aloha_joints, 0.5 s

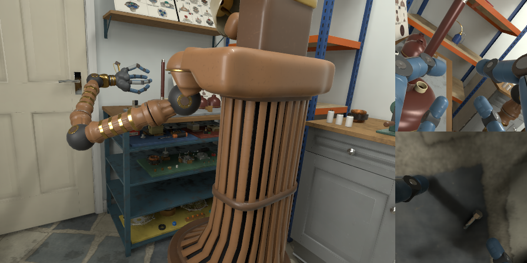R joints 29 -9 8 68 1 -60 -33, 314 -440 42, -1 0 -100, 100 -9 -1, 119, tips 0 -70 179, 146 0 157, 0 69 179, -142 0 161. L joints 56 64 -59 101 147 -68 113, 634 140 1068, -12 -99 8, -17 10 98, 62, tips 0 41 179, 40 0 179, 0 -41 179, -40 0 179. Torso joints 41. Base. Camera -690 767 1123, 77 -59 -24, -60 -80 6
[0.984, 1.116, -1.029, 1.760, 2.564, -1.194, 1.973, 0.32, 0.000, 0.041, 0.179, 0.040, 0.000, 0.179, 0.000, -0.041, 0.179, -0.040, 0.000, 0.179, 0.508, -0.153, 0.147, 1.188, 0.023, -1.039, -0.577, 0.61, 0.000, -0.070, 0.179, 0.146, 0.000, 0.157, 0.000, 0.069, 0.179, -0.142, 0.000, 0.161, 0.041, 0.000, 0.000, 0.000]

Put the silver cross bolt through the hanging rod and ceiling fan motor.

[0.984, 1.116, -1.029, 1.760, 2.564, -1.194, 1.974, 0.32, 0.000, 0.041, 0.179, 0.040, 0.000, 0.179, 0.000, -0.041, 0.179, -0.041, 0.000, 0.179, 0.494, -0.092, 0.137, 1.128, 0.017, -1.037, -0.577, 0.40, 0.000, -0.047, 0.179, 0.146, 0.000, 0.157, 0.000, 0.047, 0.179, -0.146, 0.000, 0.158, 0.041, 0.000, 0.000, 0.000]
